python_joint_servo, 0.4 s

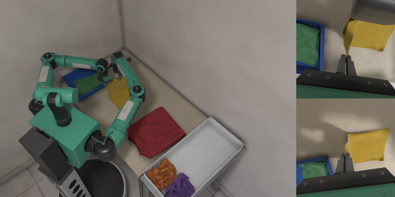R joints 92 -6 -91 54 -87 90 77, 676 120 153, 0 0 -100, -30 -95 0, 3. L joints 93 41 -91 108 -88 91 -130, 551 164 153, -1 0 -100, -31 -95 0, 4. Torso joints 605. Base. Camera -299 -758 1543, 52 33 -79, 54 -84 0
right.servo_j([1.612, -0.099, -1.590, 0.940, -1.525, 1.574, 1.344])
right.gripper.move(0.003)
left.servo_j([1.624, 0.709, -1.587, 1.886, -1.528, 1.581, -2.278])
left.gripper.move(0.004)
torso.move(0.605)
base.move(0.000, 0.000, 0.000)

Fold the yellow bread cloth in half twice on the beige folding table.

right.servo_j([1.606, 0.048, -1.595, 1.151, -1.528, 1.565, 1.408])
right.gripper.move(0.006)
left.servo_j([1.608, 0.615, -1.586, 1.902, -1.539, 1.572, -2.168])
left.gripper.move(0.006)
